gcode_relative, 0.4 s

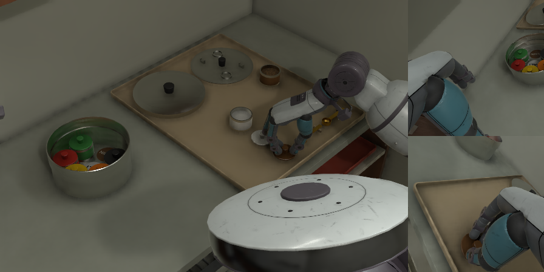R 415 -559 33, 0 0 -100, 94 34 0, 16, tips 21 40 153, 30 77 154, 5 76 154. L 806 6 264, 0 1 -100, -71 70 0, 119, tips 21 14 152, 30 -130 154, 6 -130 154. Base. Camera 23 497 1047, 38 -64 -66, -86 -51 0

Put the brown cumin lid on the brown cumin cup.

T1 G91 G1 X0.0 Y0.0 Z0.0 A0.0 B0.0 C0.0 S6.4
T1 M100 (thumb) 0.2 5.0 0.1
T1 M100 (index) 0.0 -4.8 0.1
T1 M100 (middle) 0.0 1.9 0.2
